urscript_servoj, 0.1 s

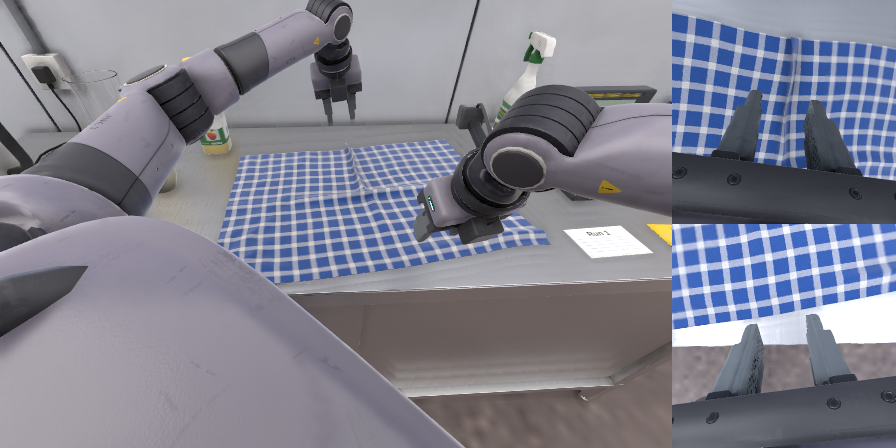R joints 109 -5 -101 83 -90 59 38, 441 148 127, 33 34 -88, 80 -60 6, 40. L joints 90 50 -73 60 -114 84 56, 612 486 151, 38 20 -90, 72 -68 15, 40. Torso joints 384. Head 42 43. Camera 119 55 413, 54 49 -68, 67 -74 0
servoj([1.8971, -0.0927, -1.7665, 1.4554, -1.5667, 1.0317, 0.6672]) # right
rq_move(146) # right
servoj([1.5681, 0.8789, -1.2714, 1.0536, -1.9815, 1.4683, 0.9825]) # left
rq_move(147) # left
set_torso([0.384])
set_head([0.7345, 0.7499])

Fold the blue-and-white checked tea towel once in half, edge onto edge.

servoj([1.8244, -0.1790, -1.8274, 1.3989, -1.6837, 0.9026, 0.7852]) # right
servoj([1.5265, 0.7842, -1.3272, 0.9448, -2.0760, 1.3946, 1.0035]) # left
rq_move(112) # left
set_head([0.7348, 0.7476])
